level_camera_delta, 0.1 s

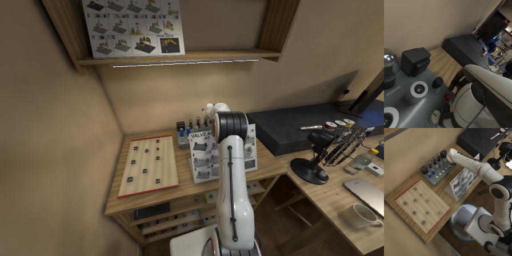R 229 666 781, -1 100 0, 91 0 41, 23, tips 23 35 155, 24 98 156, 9 62 97, -14 58 83, -32 57 75. Base. Camera 1545, 0 61 79, 100 0 0

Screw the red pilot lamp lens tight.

R500501500500500500509t501492500i500501500m500501507r500500504l502498505 B500500500
